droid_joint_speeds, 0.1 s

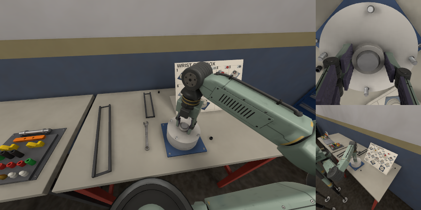R joints 98 102 -66 129 114 -101 -101, 515 -172 93, 0 -1 -100, 68 74 -1, 46. Torso joints 612. Base. Head -8 42. Camera 239 -12 488, 73 -10 -67, -14 -99 0

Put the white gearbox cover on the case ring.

[0.00, 0.00, 0.00, 0.00, 0.00, 0.00, 0.01, 0.49, 0.000, 0.000, 0.000, 0.00, 0.00, 0.00]
